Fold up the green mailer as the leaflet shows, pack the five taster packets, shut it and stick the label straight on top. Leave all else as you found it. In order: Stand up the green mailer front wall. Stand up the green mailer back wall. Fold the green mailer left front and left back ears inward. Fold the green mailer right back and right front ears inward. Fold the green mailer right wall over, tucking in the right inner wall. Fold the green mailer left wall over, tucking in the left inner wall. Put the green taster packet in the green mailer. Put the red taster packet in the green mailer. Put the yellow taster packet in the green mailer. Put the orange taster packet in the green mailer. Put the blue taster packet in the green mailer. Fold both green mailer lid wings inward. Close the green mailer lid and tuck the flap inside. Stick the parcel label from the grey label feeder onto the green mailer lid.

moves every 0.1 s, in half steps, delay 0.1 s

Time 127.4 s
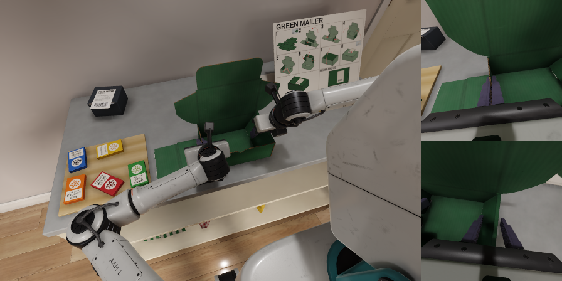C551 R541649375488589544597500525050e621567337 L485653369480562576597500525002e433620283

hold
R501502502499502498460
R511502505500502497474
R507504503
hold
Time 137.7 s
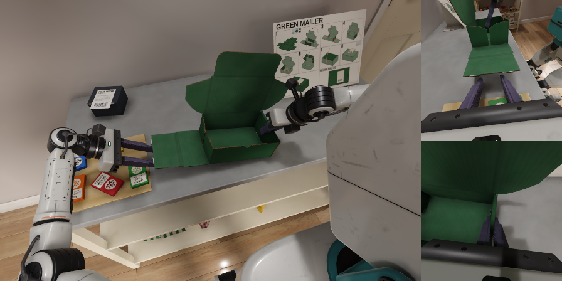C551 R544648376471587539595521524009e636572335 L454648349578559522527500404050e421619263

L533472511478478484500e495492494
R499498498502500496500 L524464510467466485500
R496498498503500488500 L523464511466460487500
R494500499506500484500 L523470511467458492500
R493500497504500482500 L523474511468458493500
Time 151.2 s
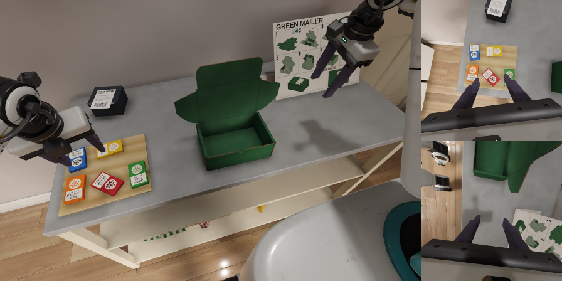C551 R580603382495598517476483595066e647543330 L415611326483594530587500550072e415566234

hold
B501500500
B509500500
B523500500
B533500500
L499504506 B533500500
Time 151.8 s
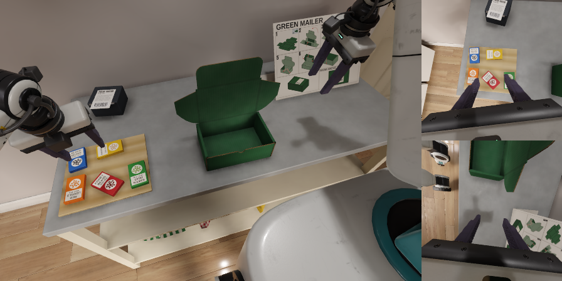C551 R578603390495598517476482595066e644542338 L413611335483594530587500549072e412566242

B521500500
hold
hold
hold
hold
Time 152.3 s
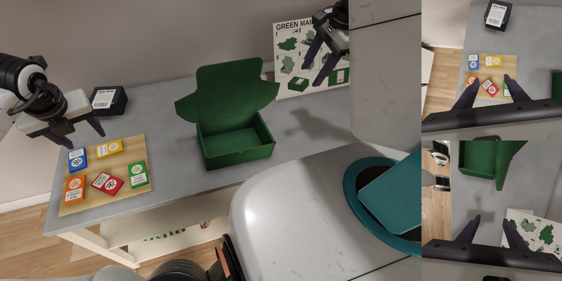C551 R576603395495598517476483595066e643542343 L412611339483594530587500549072e411566248

hold
hold
hold
hold
L530536498497506500500
L561572493496510498500
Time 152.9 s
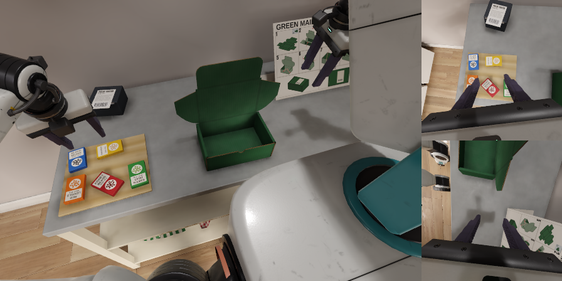C551 R576603395495598517476483595066e643542343 L412611340483594530587500549072e411567248

L571584493496512498500
L571582493496512498500
L571582493496512498500
L564574493496512498500
L541546495498508497500
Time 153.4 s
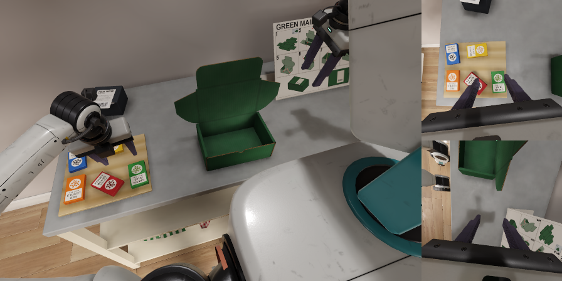C551 R576603395495598517476483595066e643542343 L432634338488595528592501539072e411571250

L516516498
hold
hold
hold
L499526498500502500500
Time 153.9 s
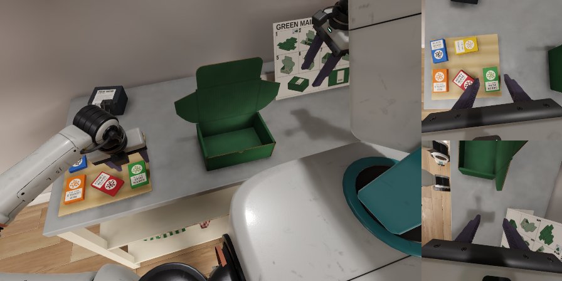C551 R576603395495598517476483595066e643542343 L435638337489596527593500537072e411571251

L498552497500504500500
L498556497
L499546498
L502540499e499504506
L500532500e499500506
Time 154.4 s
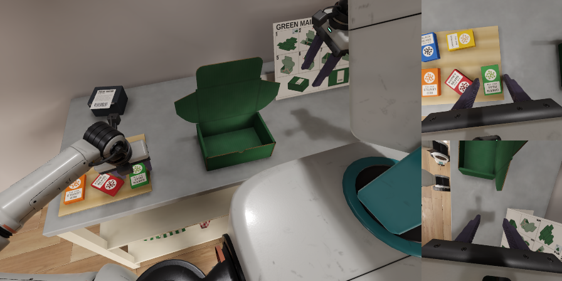C551 R576603395495598517476483595066e643542343 L435652336490596527594500535072e410574251

L500518500
hold
L499500498
hold
L500500500500500500478
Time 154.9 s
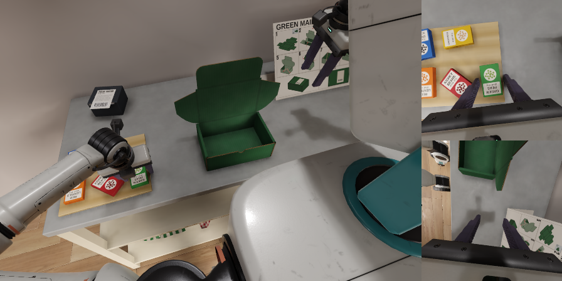C551 R576603395495598517476483595066e643543343 L435654336490596528594500535072e410574251

hold
hold
hold
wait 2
L501492502
L508458504
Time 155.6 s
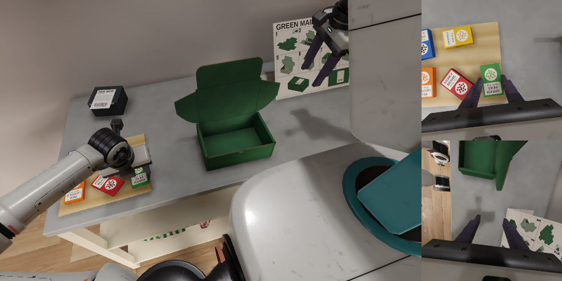C551 R576603395495598517476483595066e643543343 L435654336490596528594500535054e410574251

L519422509
L540410518500502500500
L564416530498506501500
L591440540498508501500e513466587
L612462550499510498500
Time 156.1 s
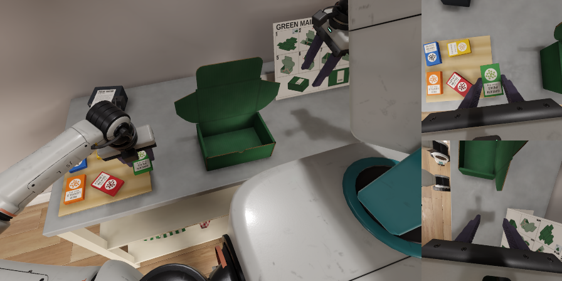C551 R576603395495598517476483595066e643543343 L446634342490596528595500532054e412568263

L622472553499510498500
L623476552500508500500
L626482548502506499500
L626488545502506499500e567480602
L628498541e579482599
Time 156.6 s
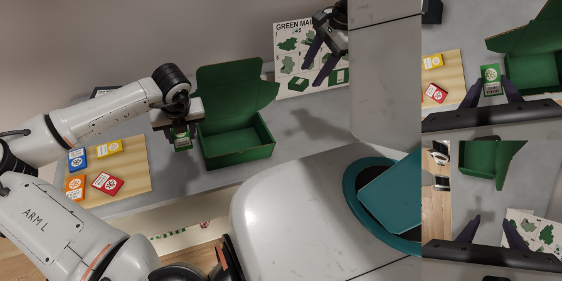C551 R576603395495598517476483595066e643542343 L480627355492596528597500525054e427561295

L623510537e584492590
L597542529
L565574522
L532596514
L507602507
